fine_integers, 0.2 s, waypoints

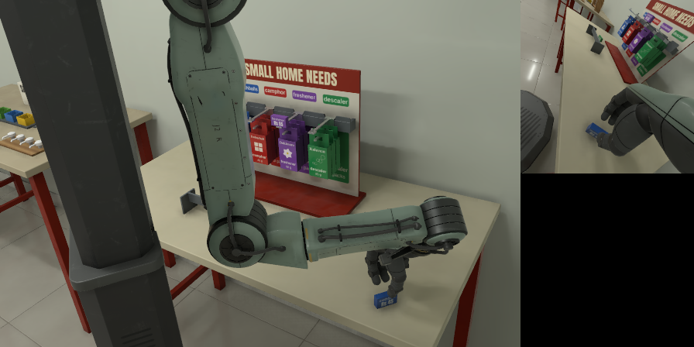R 381 3 816, 0 0 -100, 4 100 0, 26, tips 20 36 147, 30 80 149, 8 82 149, -13 48 79. Base. Camera -78 -659 1522, 26 84 -47, 94 -34 -9
38127,336,81607,-660,-31384,-1,2642,2021,3555,14750,3035,8036,14928,811,8178,14873,-1345,4829,7853,0,0,0

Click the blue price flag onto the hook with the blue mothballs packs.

38118,459,81108,-664,-31390,-2,2819,1973,3262,14824,3035,8049,14934,813,8183,14877,-1342,4825,7923,15,-4,0
